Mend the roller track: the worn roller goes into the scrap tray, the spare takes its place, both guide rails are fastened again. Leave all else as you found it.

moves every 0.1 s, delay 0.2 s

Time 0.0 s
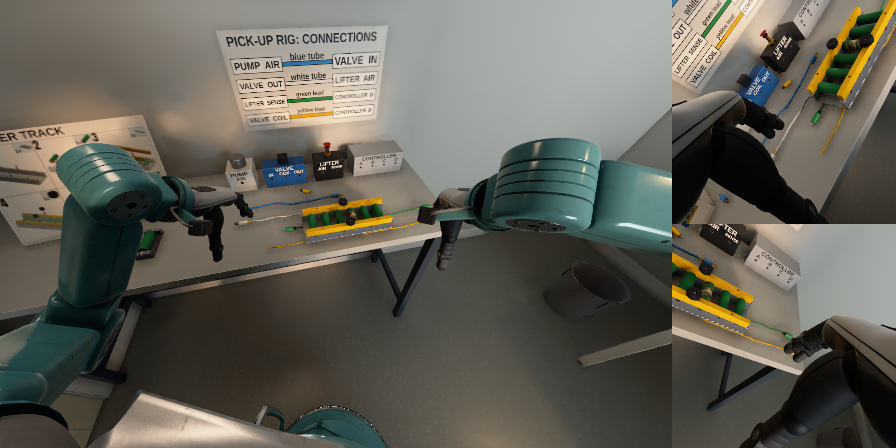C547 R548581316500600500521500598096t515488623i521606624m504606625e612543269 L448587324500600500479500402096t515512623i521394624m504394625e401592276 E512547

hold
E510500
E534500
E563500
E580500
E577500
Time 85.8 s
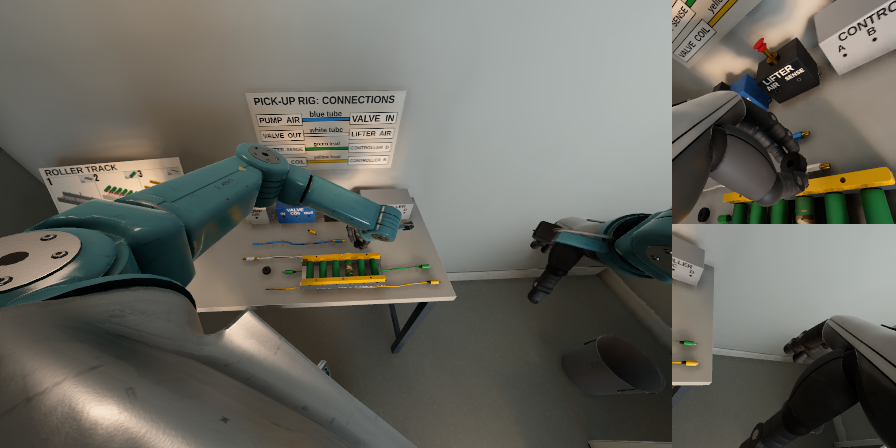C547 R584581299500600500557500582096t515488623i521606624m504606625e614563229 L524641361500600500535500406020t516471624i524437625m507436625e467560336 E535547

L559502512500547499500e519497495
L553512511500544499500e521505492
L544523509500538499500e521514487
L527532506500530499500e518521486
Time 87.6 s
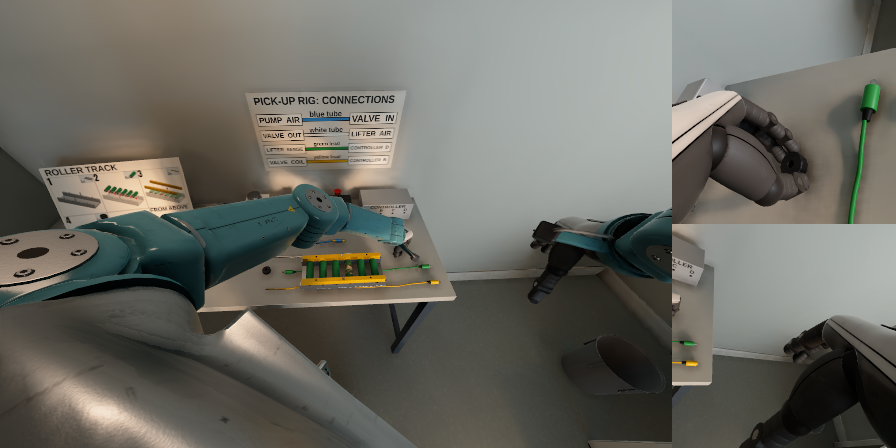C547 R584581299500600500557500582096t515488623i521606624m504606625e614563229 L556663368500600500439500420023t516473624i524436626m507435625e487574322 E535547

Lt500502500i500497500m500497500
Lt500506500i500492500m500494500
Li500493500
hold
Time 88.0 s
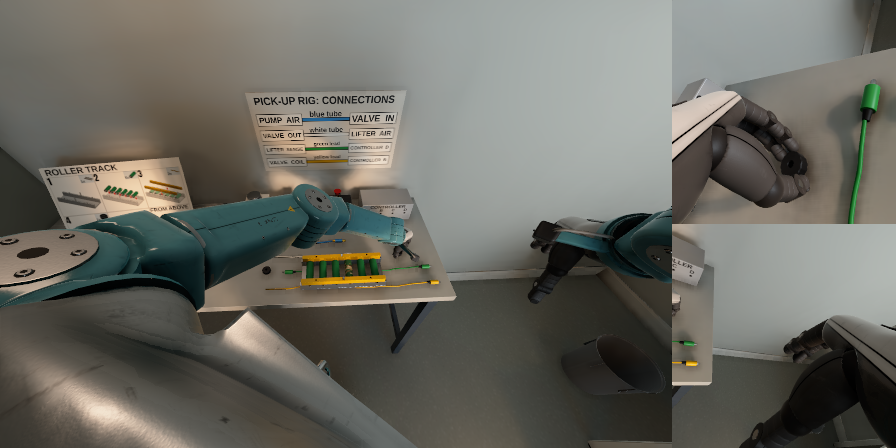C547 R584581299500600500557500582096t515488623i521606624m504606625e614563229 L556663368500600500439500420030t516476624i524431626m507431625e487574322 E535547

hold
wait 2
L500495500
L500485500
L498475499
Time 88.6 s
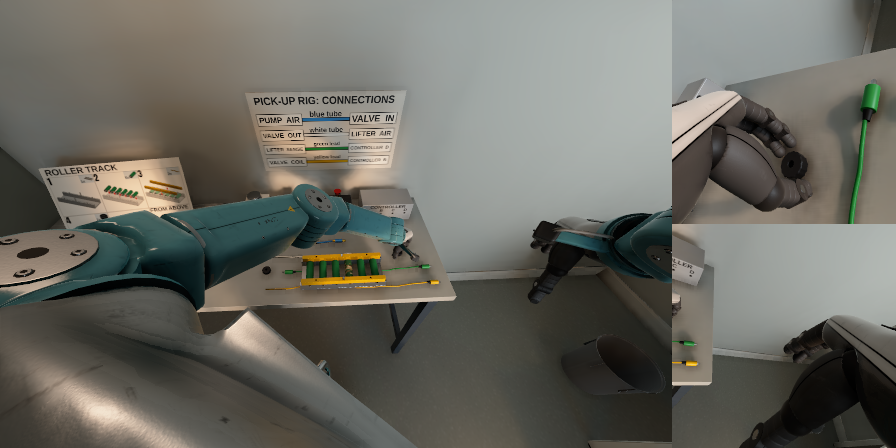C547 R584581299500600500557500582096t515488623i521606624m504606625e614563229 L556662368500600501439500420037t515479624i524427626m507428625e486573323 E535547

L495467497
L491466494e478472521
L488470492e478474518
L489480492
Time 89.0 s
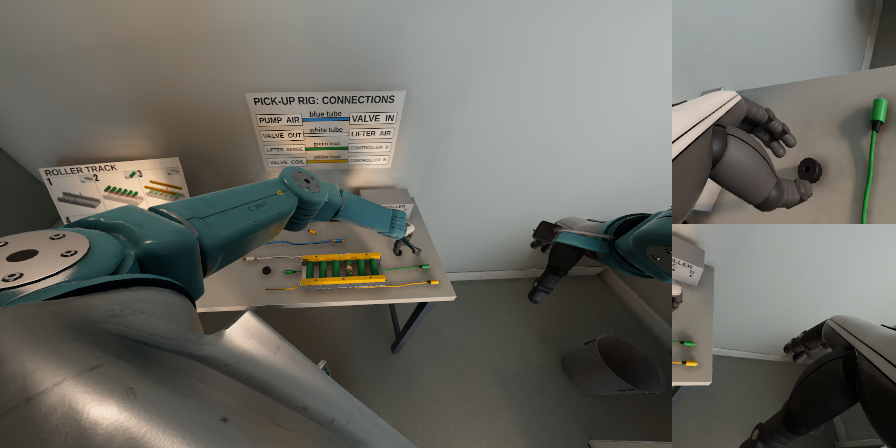C547 R584581299500600500557500582096t515488623i521606624m504606625e614563229 L555651367500600501439501420037t515479624i524427626m507428625e478564331 E535547

L494492496
hold
hold
hold
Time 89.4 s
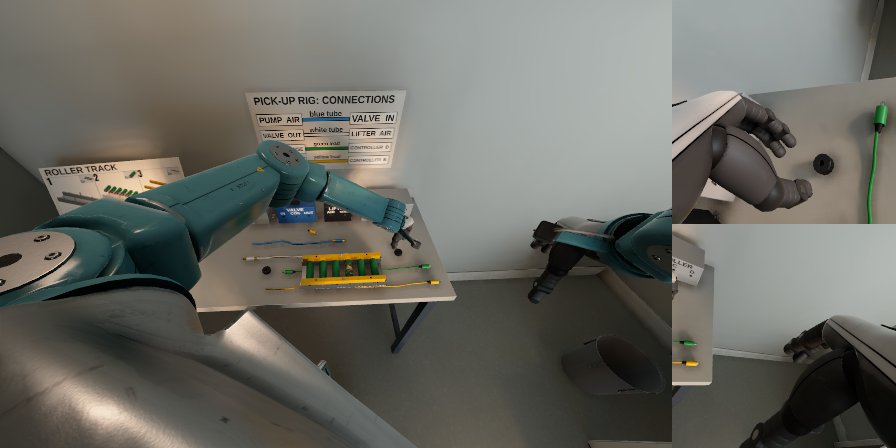C547 R584581299500600500557500582096t515488623i521606624m504606625e614563229 L551644364500600501439501420037t515479624i524427626m507428625e474559334 E535547

hold
Lt500501500i499499500m499499500
Lt499508501i499491501m499494501
Lt499519502i498480502m499483502
Lt500527500i498473499m499474501
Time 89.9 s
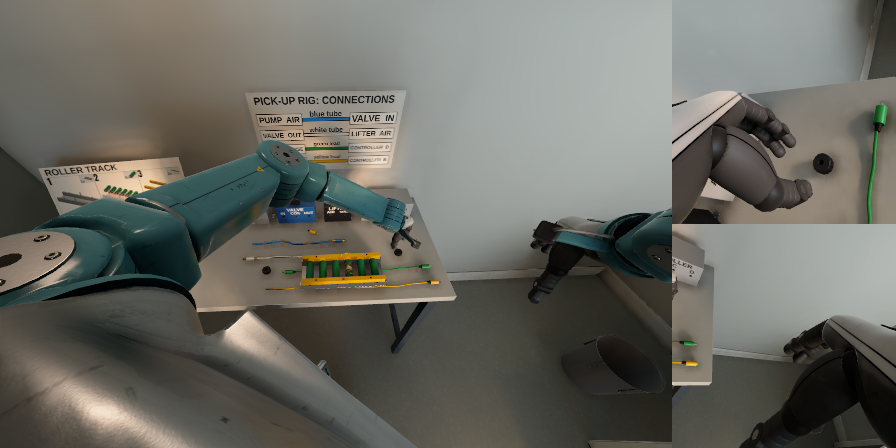C547 R584581299500600500557500582096t515488623i521606624m504606625e614563229 L551644364500600500439500420042t515482625i524424626m506426626e474559334 E535547

Lt501524497i498479496m498474499
hold
hold
hold
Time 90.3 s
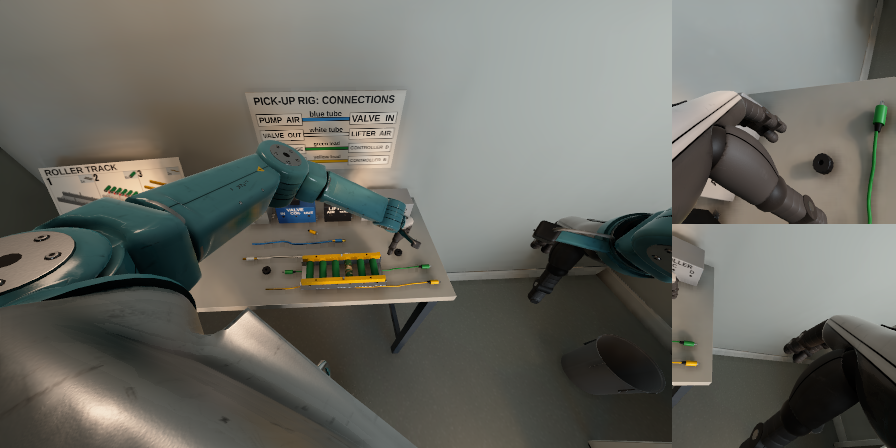C547 R584581299500600500557500582096t515488623i521606624m504606625e614563229 L551644364500600500439500420096t515511623i521396624m504395626e474559334 E535547

Li500499500
hold
L499497499t500491502i500510502m500504500
L496491497t500485502i500516502m500510500
L489488493500498500500t499485501i500515501m500511500
L477492486500492500500t499489500i500511500m500511500
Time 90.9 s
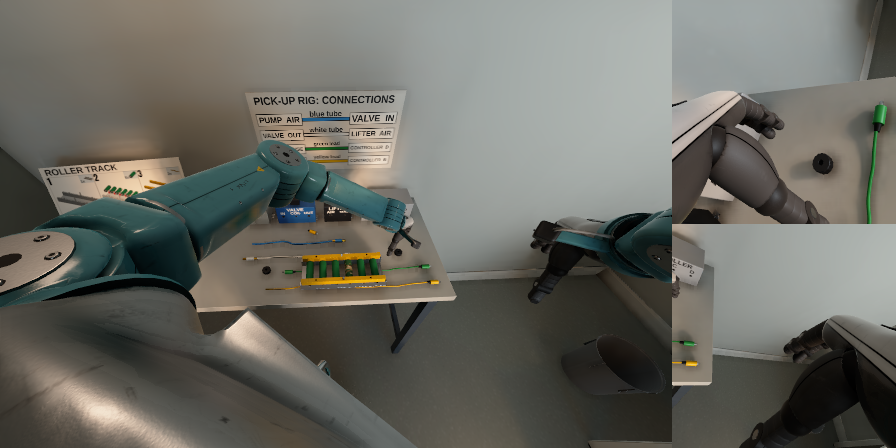C547 R584581299500600500557500582096t515488623i521606624m504606625e614563229 L551642364500600500439500421088t516504625i521404626m504399626e472558335 E535547

L465497478500486500500t500491500i500510500m500511500e473497506
L456500472499479500500t500489500i500511500m500512500e471502504
L452500469499475500500t500489500i500511500m500512500e473503503
L451501468500473500500t500491500i500512500m500512500
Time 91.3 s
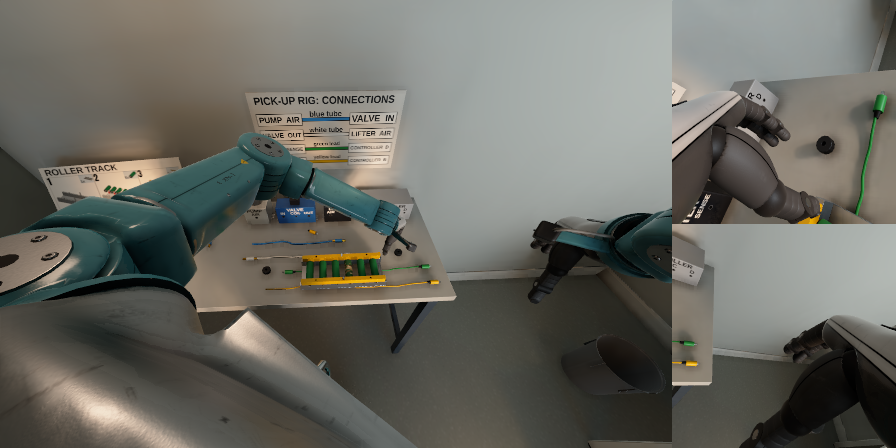C547 R585581299500600500557500582096t515488623i521606624m504606625e614563229 L537641355500600500456500410059t515490625i521419626m504414626e461557337 E535547

L453501469500474501500t500491500i500511500m500512500
L457501472500477501500t500490500m500512500
L462503476499481501500t500495500m500506500e487507498
L469506480499486501500t500495500m500504500
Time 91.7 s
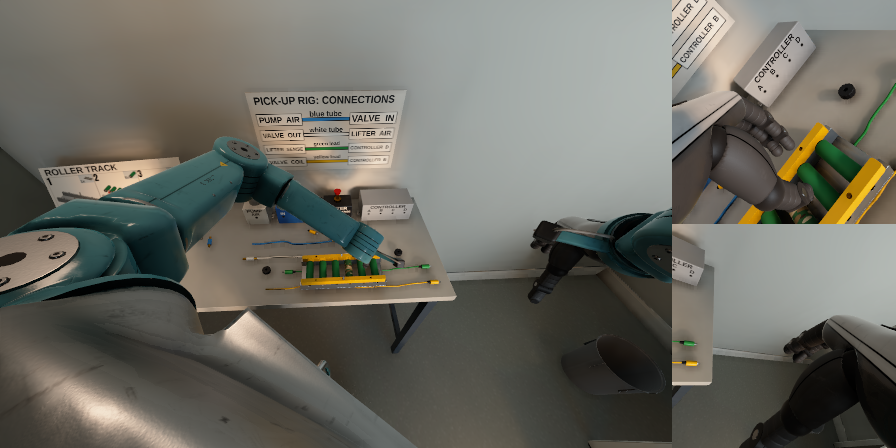C547 R584581299500600500557500582096t515488623i521606624m504606625e614563229 L517640342501600501492501400032t515478625i521432626m504429626e451561337 E535547

L478509486500490501500t500496499i500503499m500502499
L488513492500494501500t500497500i500500499
L495513497t500499500m500501500
Li500499500
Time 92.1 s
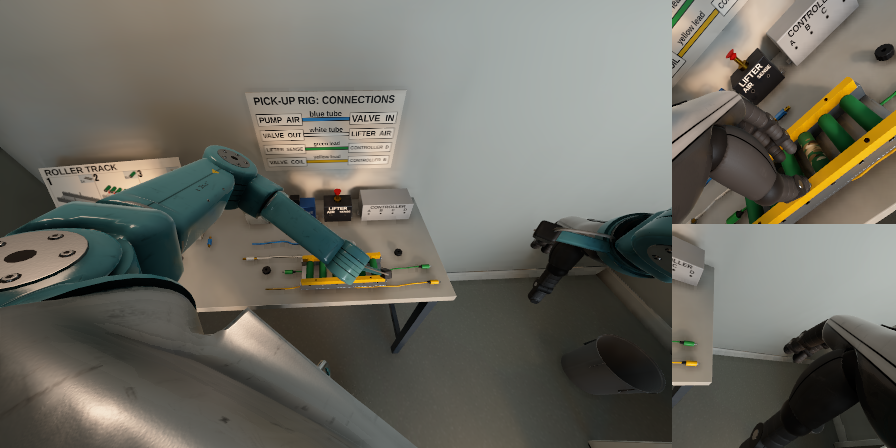C547 R584581299500600500557500582096t515488623i521606624m504606625e614563229 L508643336501600501507501400024t515473624i521435625m504433625e448564336 E535547

hold
hold
L501510500
L501519499
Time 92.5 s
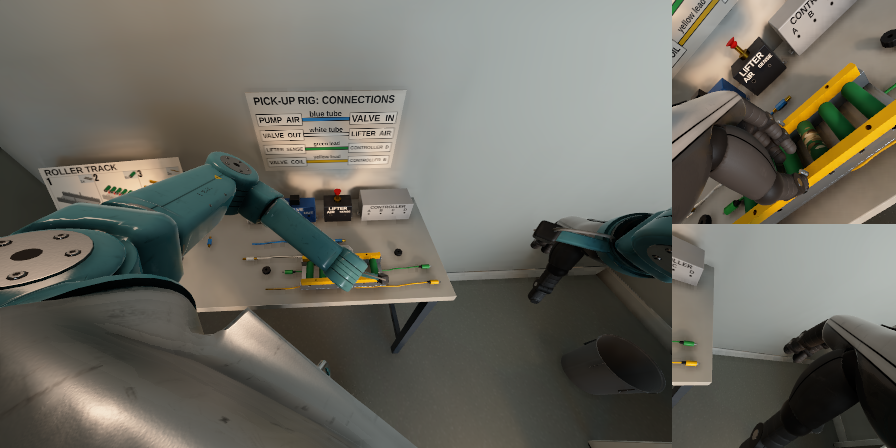C547 R584581299500600500557500582096t515488623i521606624m504606625e614563229 L507645335500600500508500400024t515473625i521434625m504434625e449565336 E535547

L500520499
L500515500500499500500e505505498
L500508500
L500502500
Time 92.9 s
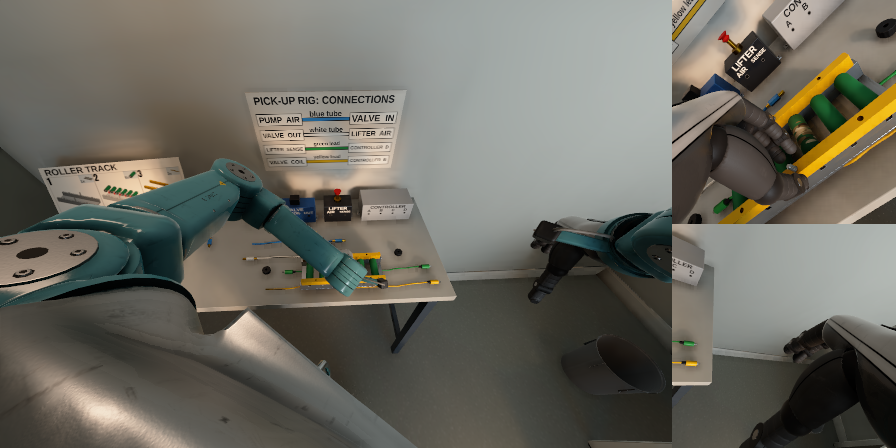C547 R584581299500600500557500582096t515488623i521606624m504606625e614563229 L507652335500600500508500400024t515473625i521434625m504434625e451569334 E535547

hold
hold
Lt500494500i500504501m500505500
hold
Lt500494500i500505500m500506500
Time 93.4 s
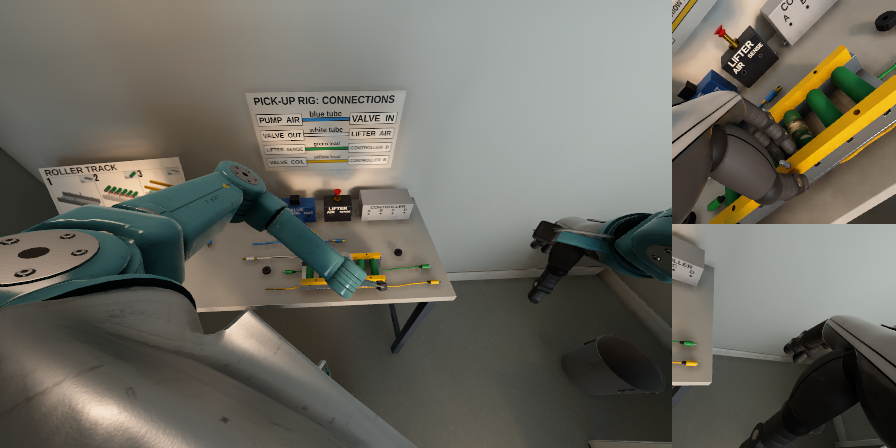C547 R584581299500600500557500582096t515488623i521606624m504606625e614563229 L507654335500600500509500400022t515471625i521435625m504435626e451569334 E535547

Lt500494500i500507500m500506500
Lt500495500i500507500m500506500
Lt500500499i500507499m500500499
L500501500t500494498i500503498m500502498
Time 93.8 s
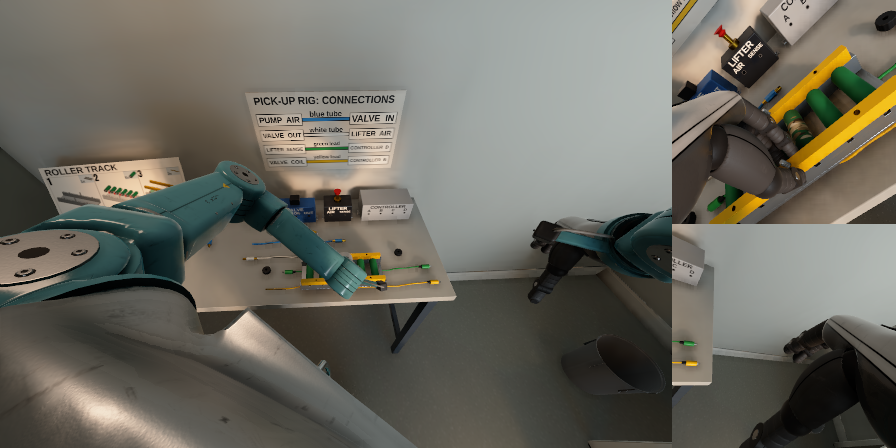C547 R584581299500600500557500582096t515488623i521606624m504606625e614563229 L507654335500600500509500400011t515466625i521441626m504440626e451569334 E535547

Lt501488496i499506497m500504498
Lt502483494i499508496m500506498
Lt502483495i499509497
hold
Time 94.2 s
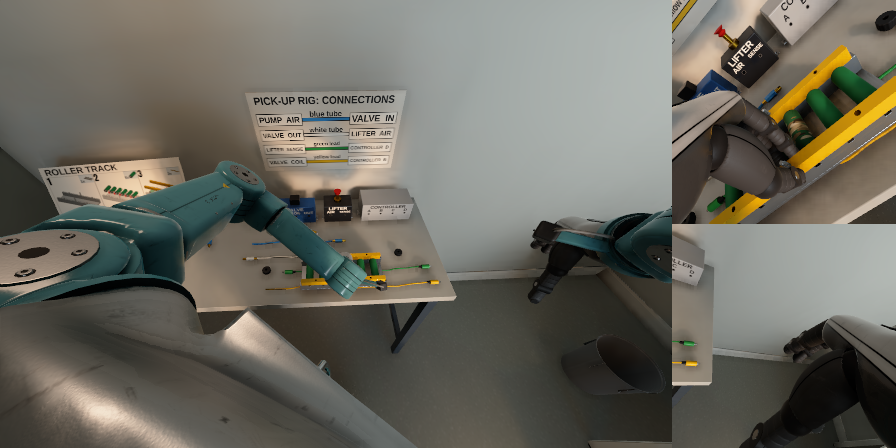C547 R584581299500600500557500582096t515488623i521606624m504606625e614563229 L507654335500600500509500400009t515465625i521442625m504441625e451569334 E535547

Lt502485495i499510497
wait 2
L500493500
L500485500
L500474500
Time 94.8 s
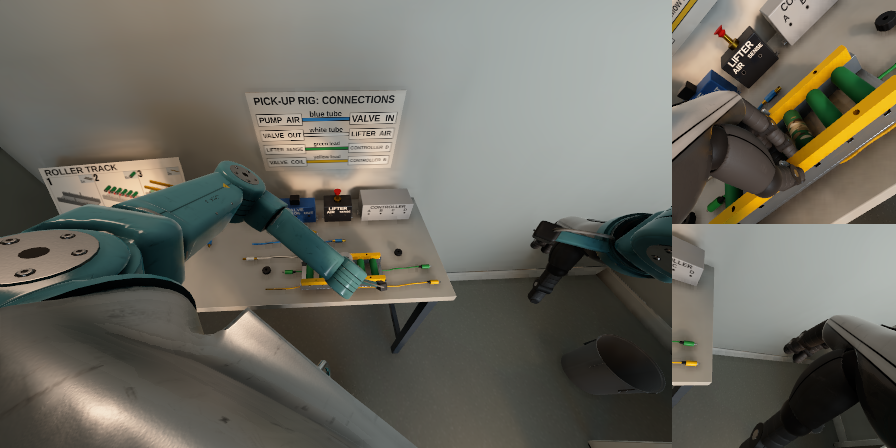C547 R584581299500600500557500582096t515488623i521606624m504606625e614563229 L507654335500600500509500400008t515465624i521442626m504441626e451569334 E535547

L502468504500501500500
L510472521500503500500e498479507
L519481537500504500500e503480506
L525490549500506500500e508485504
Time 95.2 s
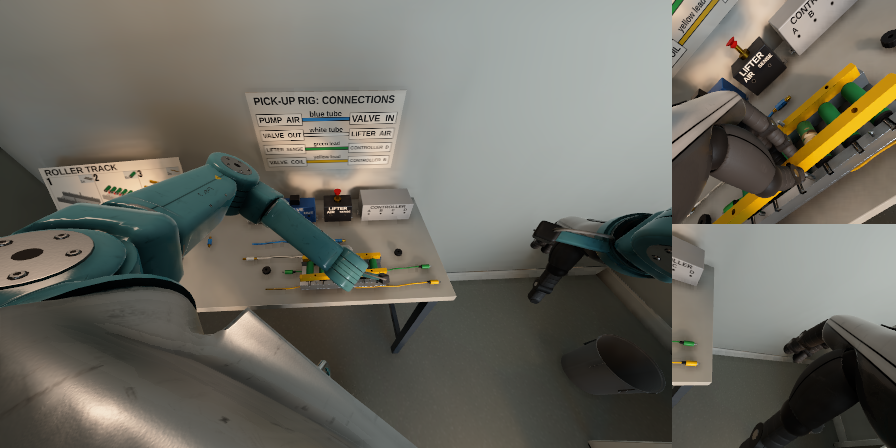C547 R584581299500600500557500582096t515488623i521606624m504606625e614563229 L508642337500600500508500400008t515465624i521442626m504441626e448562337 E535547

L527496553500507500500e512490503
L527499554500508500500e515494502
L527500554500508500500e519497500
L527500555501508500500e525498499
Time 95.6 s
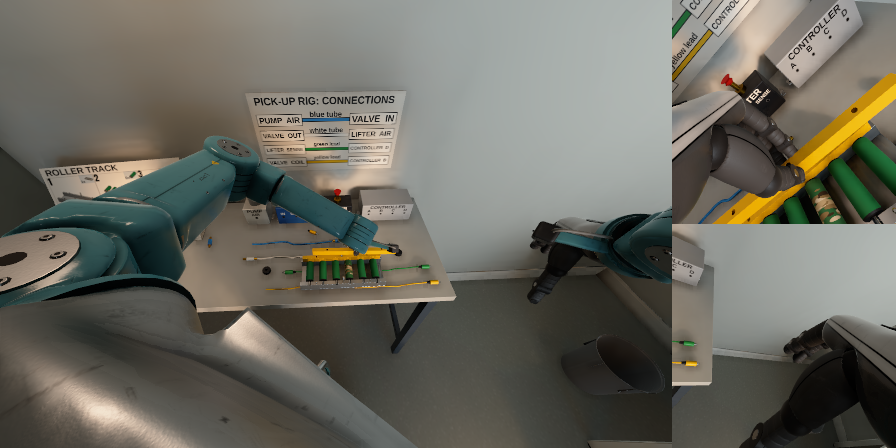C547 R585581299500600500557500582096t515488623i521606624m504606625e614563229 L518639358500600500499500400008t515464624i521442626m504441626e453558338 E535547

L527502554501508499500t500485495
L524513547501507499500
L519526537500506500500
L510535521501504500500
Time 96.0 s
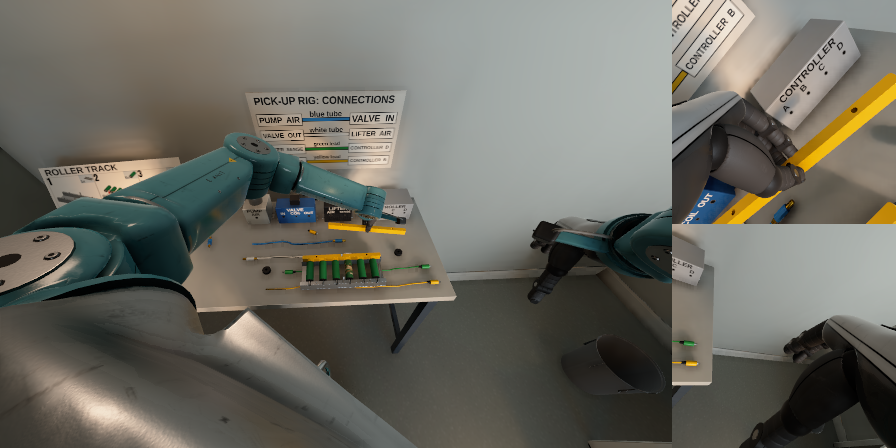C547 R584581299500600500557500582096t515488623i521606624m504606625e614563229 L531641383500600500486500401008t515464624i521442626m504441626e466559336 E535547

L504538507
L500536501
L500530499
L500522499
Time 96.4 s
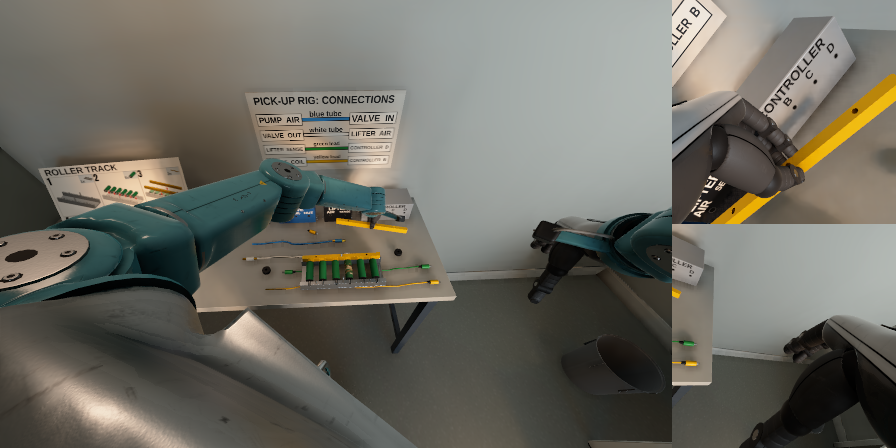C547 R584581299500600500557500582096t515488623i521606624m504606625e614563229 L534654389499600500483500402008t515464624i521442626m504441626e477571329 E535547

L500515499
hold
L500503500
hold
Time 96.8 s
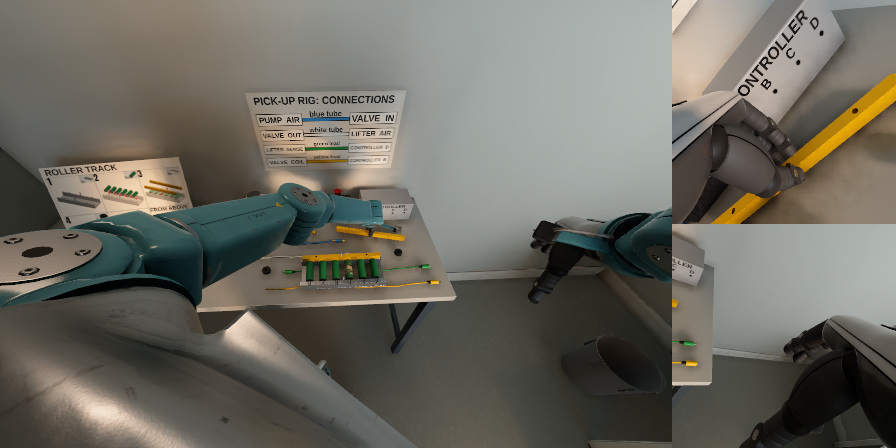C547 R584581299500600500557500582096t515488623i521606624m504606625e614563229 L533662389500600500483500402008t515464624i521442626m504441626e482576324 E535547

hold
Lt501489496i500508497m501504498
Lt500496499i500503499m500502499
L500500500t500501500i500499500m500499500
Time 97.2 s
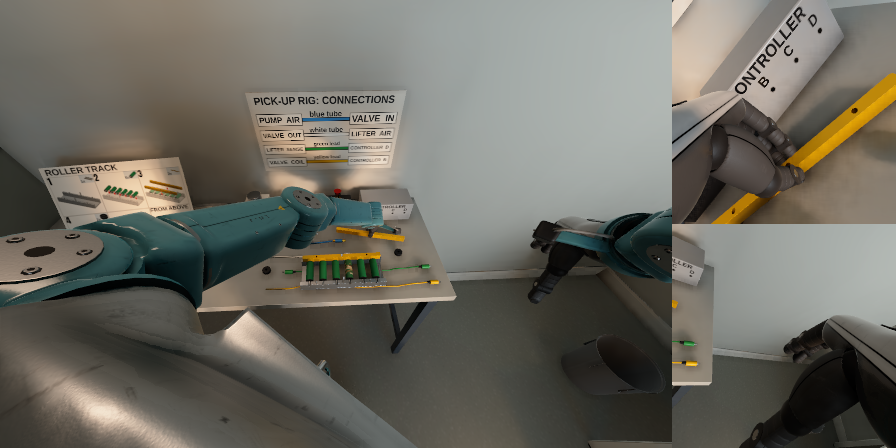C547 R584581299500600500557500582096t515488623i521606624m504606625e614563229 L534662389500600501483501402008t515464624i521442626m504441626e482576324 E535547

Lt500501500i500498500m500498500
Lt500501500i500498500m500498500
Lt500502500i500498500m500497500
Lt500505500i500494500m500495500
Lt500506500i500494500m500495500
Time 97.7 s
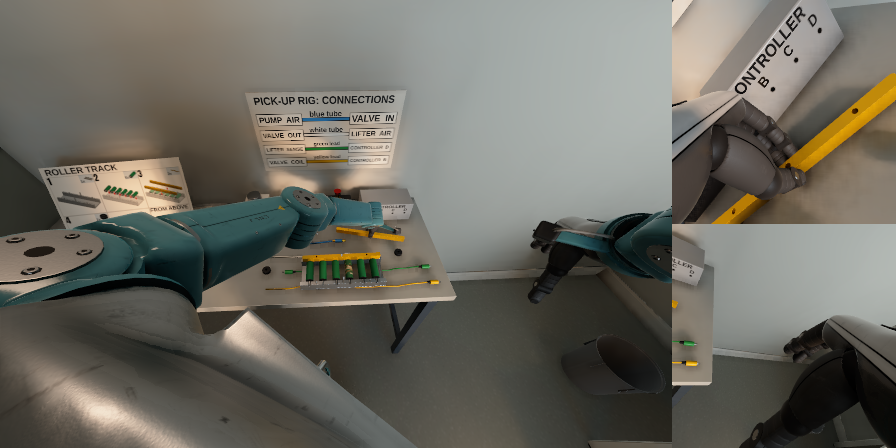C547 R584581299500600500557500582096t515488623i521606624m504606625e614563229 L534662389500600501483501402013t515467625i521439626m504439626e482576324 E535547

hold
hold
hold
Lt501500500
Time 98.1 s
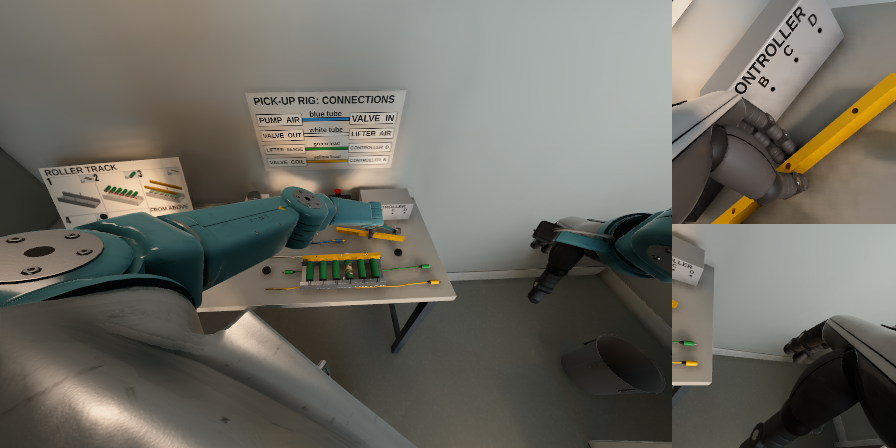C547 R584581299500600500557500582096t515488623i521606624m504606625e614563229 L534662389500600501483501402025t514473625i521433626m504434626e482576324 E535547

L500498500
L500489500
L500479500
L498467499500498500500e478472522
L495459495499496500500e475467523
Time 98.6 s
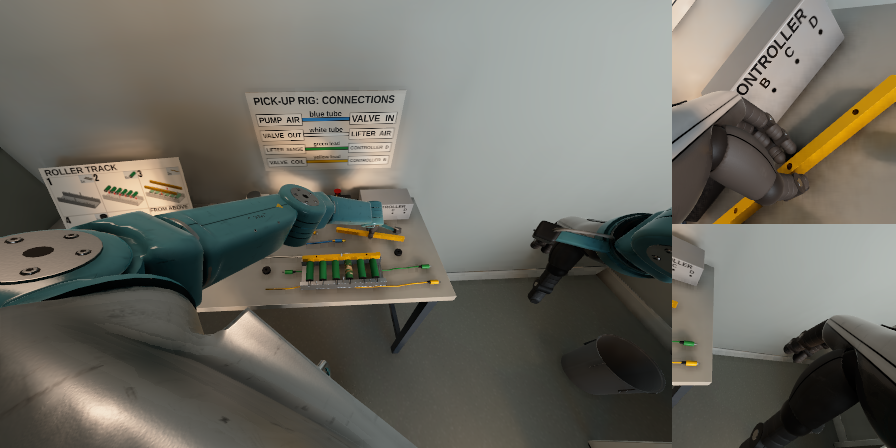C547 R584581299500600500557500582096t515488623i521606624m504606625e614563229 L534659389500600501483501402025t515473625i521433626m504434626e478572328 E535547

L486462484499494500500e466469521
L476470473499492500500e460475517
L467482464499491500500e458483512
L462492458499491500500e461491507
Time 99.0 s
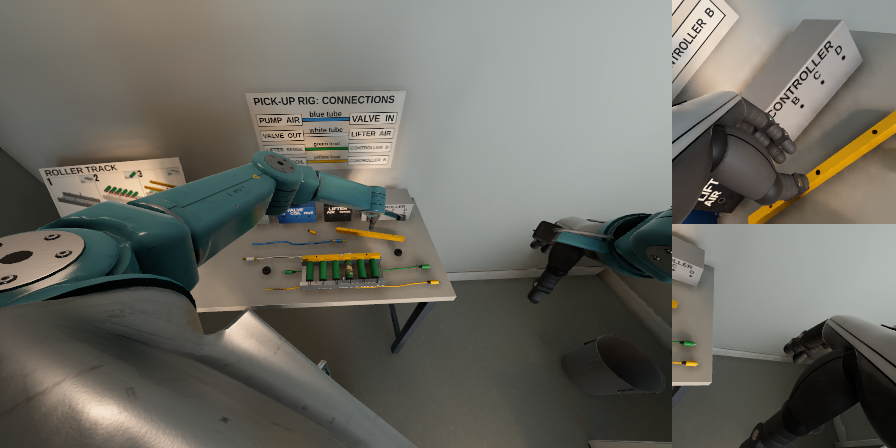C547 R584581299500600500557500582096t515488623i521606624m504606625e614563229 L529644384500600501489501401025t515473625i521433626m504434626e464560336 E535547

L462499457499491500500
L465501461499492501500
L470504467499494501500
L476507473499495500500
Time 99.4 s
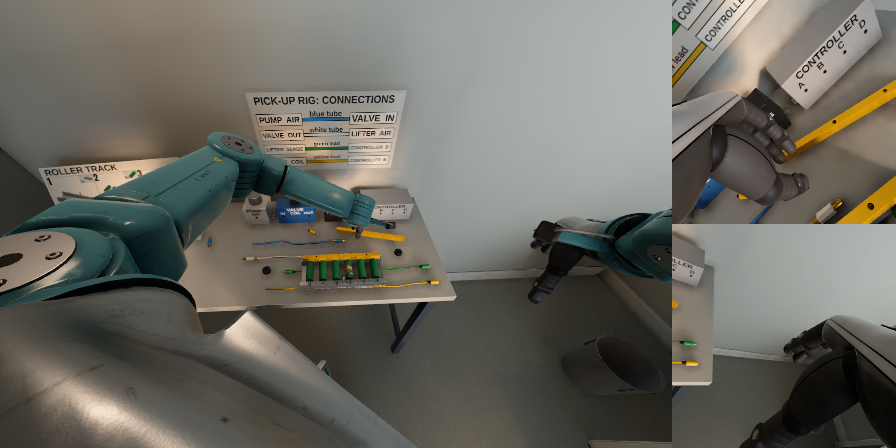C547 R584581299500600500557500582096t515488623i521606624m504606625e614563229 L512640365500600501504501400025t515473625i521433626m504434626e448558338 E535547

L484512482e492504498
L492514491500498501500
L498511497
hold
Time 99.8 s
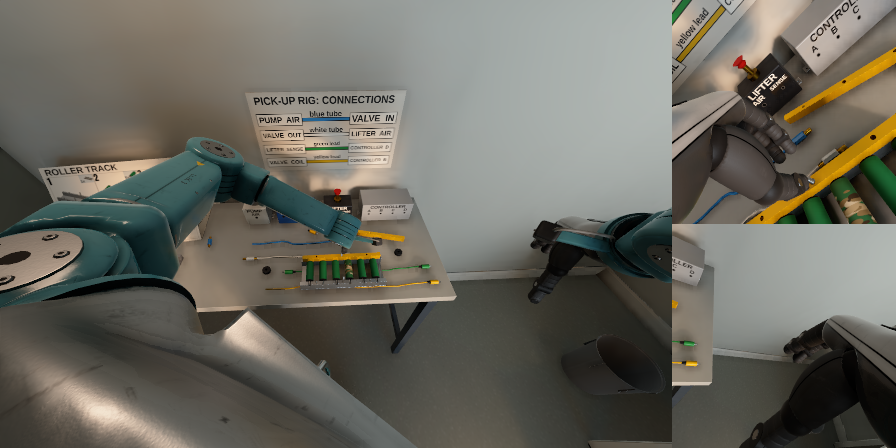C547 R584581299500600500557500582096t515488623i521606624m504606625e615563229 L505644357500600501509501400025t515473625i521433626m504434626e444560337 E535547

hold
hold
L500509500
L500518499500501500500
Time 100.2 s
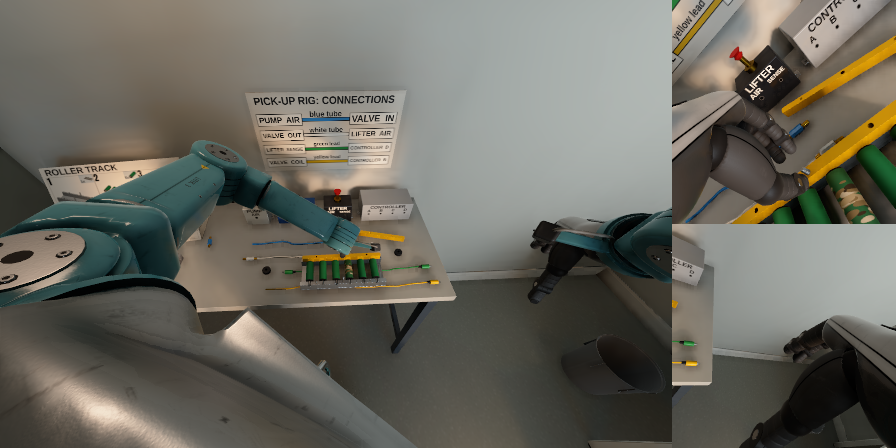C547 R584581299500600500557500582096t515488623i521606624m504606625e614563229 L505646357500600500509500400025t515473625i521433626m504434626e444560337 E535547

L500520499
L501515500
L500509500
hold
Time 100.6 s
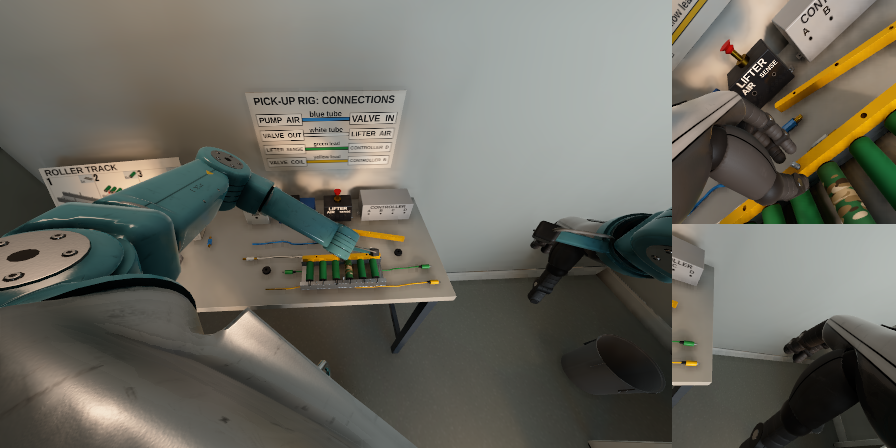C547 R584581299500600500557500582096t515488623i521606624m504606625e614563229 L505652357500600500508500400025t515473625i521433626m504434626e446565336 E535547

hold
hold
Lt500494500i500507500m500506500
hold
Lt500494500i500507500m500506500
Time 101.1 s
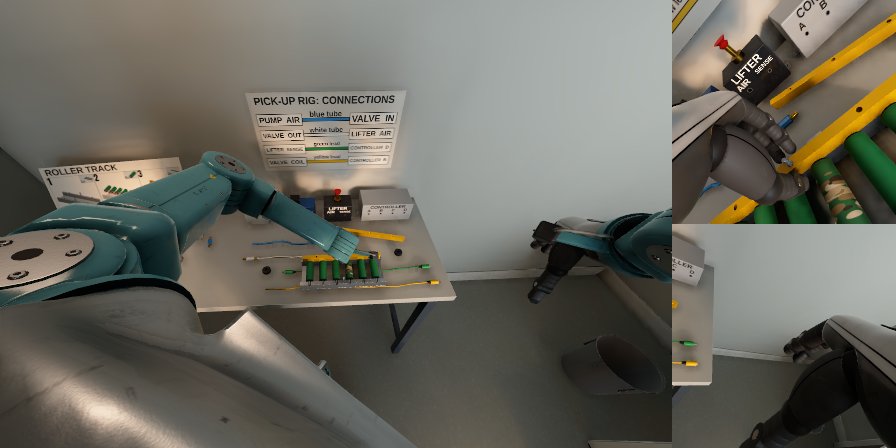C547 R584581299500600500557500582096t515488623i521606624m504606625e614563229 L505654357500600500508500400024t515473625i521433626m504434626e446565336 E535547

Lt500495500i500507500m500506500
Lt500495500i500507500m500506500
Lt500497499i500504499m500502499
Lt500491497i500506497m500502498
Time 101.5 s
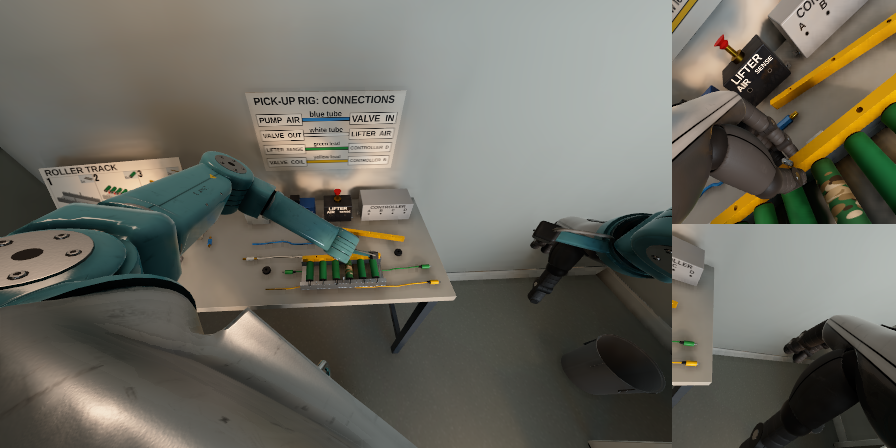C547 R584581299500600500557500582096t515488623i521606624m504606625e614563229 L505654357500600501508501400011t515466625i521441627m504441626e446565336 E535547

Lt501486495i499509496m501504497
Lt501485494i499511495m501505497
Lt501486495
L500500500
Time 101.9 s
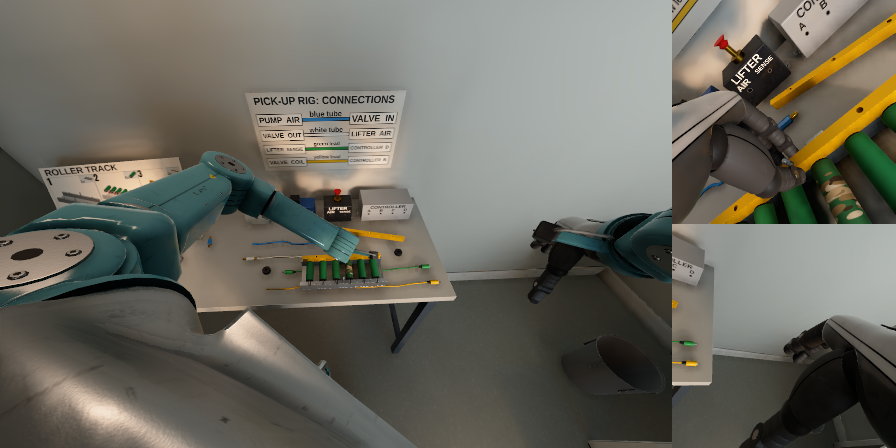C547 R584581299500600500557500582096t515488623i521606624m504606625e614563229 L505654357500600500508500400008t515465624i521442626m505441625e446565335 E535547

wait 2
L500493500
L500486500
L500476500e495485504
L502470502e495482505
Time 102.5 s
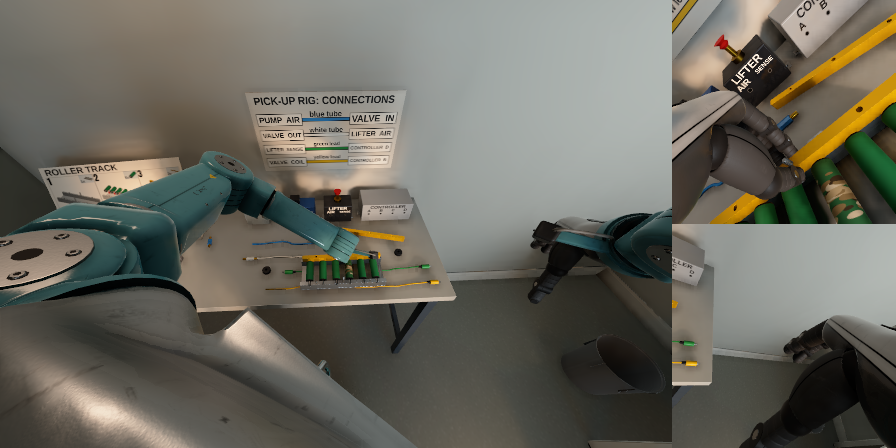C547 R584581299500600500557500582096t515488623i521606624m504606625e614563229 L505652357500600500508500400008t515465624i521442626m505441625e445564336 E535547

L514472512e505485505
L526479524e518490504
L536489533e531496502
L539500535e539503499
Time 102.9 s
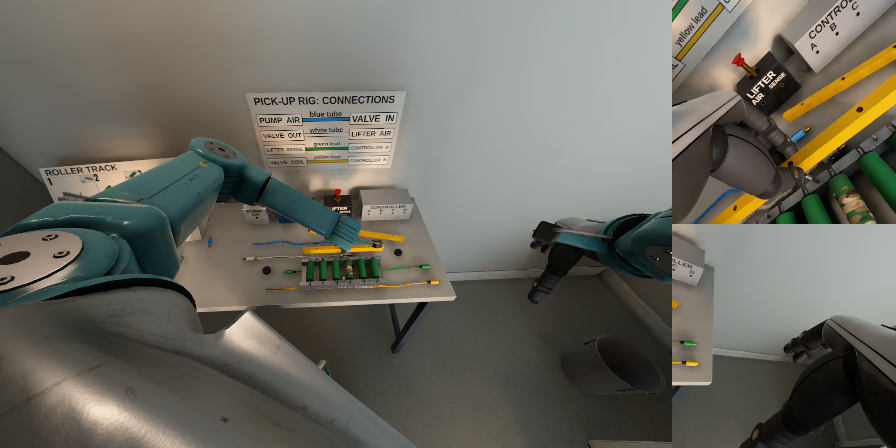C547 R585581299500600500557500582096t515488623i521606624m504606625e615563229 L511640362500600500508500400008t515465624i521442625m505441625e448558338 E535547

L534515530
L524529522
L512536511
L504536503
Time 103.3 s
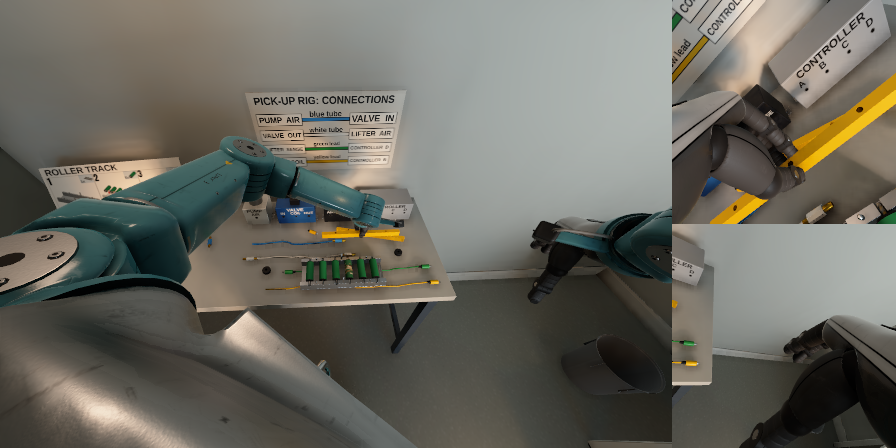C547 R584581299500600500557500582096t515488623i521606624m504606625e614563229 L524644374500600500508500400008t515465624i521442625m505441625e463562336 E535547

L500532500
L499526500
L500518500
L500512500
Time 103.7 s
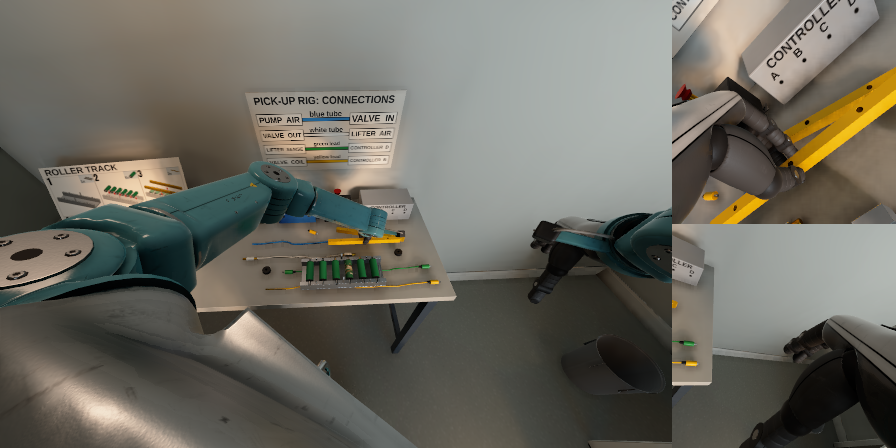C547 R584581299500600500557500582096t515488623i521606624m504606625e614563229 L526658375500600500508500400008t515465624i521442625m505441625e469571331 E535547

L500506499e504501498
L499502500
hold
hold
